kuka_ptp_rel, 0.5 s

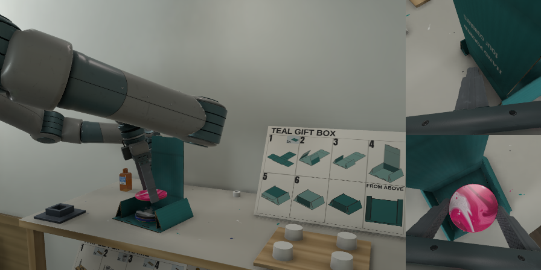R joints 72 10 -88 102 -121 99 -66, 564 29 84, 22 -10 -97, -41 -91 0, 93. L joints 58 27 -67 67 105 -71 103, 666 58 41, -16 -69 -71, -97 22 0, 0. Torso joints 749. Base. Camera -81 -884 421, 68 72 -15, 73 -69 -1

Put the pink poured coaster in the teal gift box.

R: PTP_REL {A1 -2.42, A2 -0.37, A3 -2.35, A4 -3.21, A5 -2.94, A6 -3.52, A7 -1.14}
R: GRIP(85.4)
L: GRIP(0.4)
